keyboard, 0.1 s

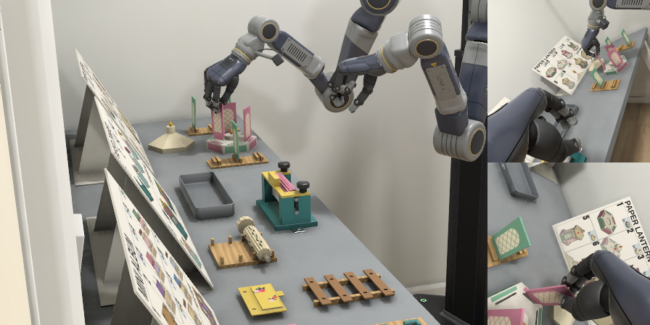R -88 507 2085, -27 94 20, -72 -6 -69, 0, tips 15 39 124, 24 53 125, 6 53 126, -10 41 58, -22 41 52. L 209 420 1721, -29 94 18, 81 34 -48, 16, tips 15 -31 125, 23 -63 126, 7 -62 125, -10 -40 66, -21 -39 59. Base. Camera 630, -1 30 95, 100 4 0

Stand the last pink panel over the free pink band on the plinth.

R> f2 s1 i1 ring 0 1 -1
